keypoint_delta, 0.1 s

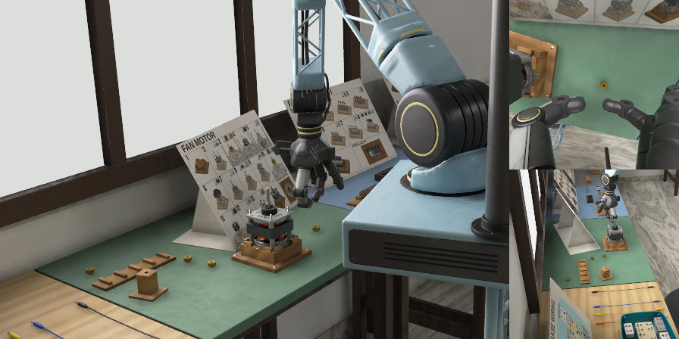R 112 638 1817, 0 100 -1, 45 1 89, 26, tips 0 -26 157, 30 122 159, 0 24 160, -30 124 157. Base. Camera 1524, -2 29 96, 100 6 0

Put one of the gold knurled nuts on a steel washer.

R506518510497501509503500494t500501500i500504496m500499500r500500500 B500500500
